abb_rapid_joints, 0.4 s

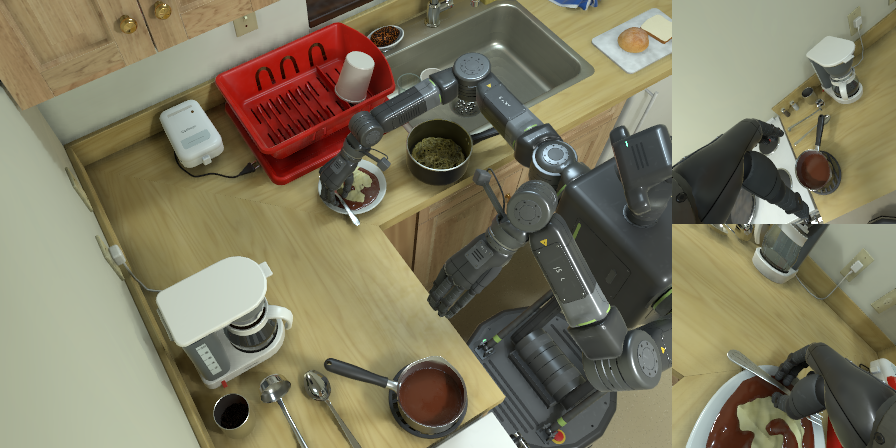R joints 86 96 -91 94 96 -46 -9, 407 -562 35, 0 0 -100, 100 8 0, 17, tips 15 31 125, 24 63 125, 6 62 125, -10 40 66, -22 39 59. L joints 122 3 -61 74 74 -115 66, 434 -42 421, 0 0 -100, -100 0 0, 96, tips 15 12 123, 21 -106 124, 4 -106 125, -13 -107 122, -28 -104 102. Torso joints 300. Camera 840 324 1485, -22 -48 -85, -86 50 -6
T_ROB_R: MoveAbsJ [85.7,96.3,-91.2,94.2,95.6,-45.7,-9.1], vmax, fine, tool0;
T_ROB_R: g_MoveTo 16.5;
T_ROB_R: Set_thumb [15.1,31.0,124.7];
T_ROB_R: Set_index [24.0,62.7,125.3];
T_ROB_R: Set_middle [5.9,62.4,125.4];
T_ROB_R: Set_ring [-9.8,40.4,65.6];
T_ROB_R: Set_little [-21.6,39.3,59.4];
T_ROB_L: MoveAbsJ [121.6,2.7,-60.9,74.4,73.9,-115.3,66.2], vmax, fine, tool0;
T_ROB_L: g_MoveTo 96.0;
T_ROB_L: Set_thumb [15.0,12.0,123.1];
T_ROB_L: Set_index [21.1,-105.6,124.2];
T_ROB_L: Set_middle [4.0,-106.2,125.3];
T_ROB_L: Set_ring [-12.6,-106.9,121.5];
T_ROB_L: Set_little [-28.1,-104.4,102.2];
Set_torso [300.1];

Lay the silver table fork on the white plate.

T_ROB_R: MoveAbsJ [86.5,96.4,-89.6,94.3,95.5,-48.1,-8.8], vmax, fine, tool0;
T_ROB_R: g_MoveTo 16.4;
T_ROB_R: Set_thumb [15.3,31.6,124.2];
T_ROB_R: Set_index [23.9,62.3,125.3];
T_ROB_R: Set_middle [5.8,62.1,125.3];
T_ROB_R: Set_ring [-9.9,40.9,65.2];
T_ROB_R: Set_little [-21.5,39.5,59.9];
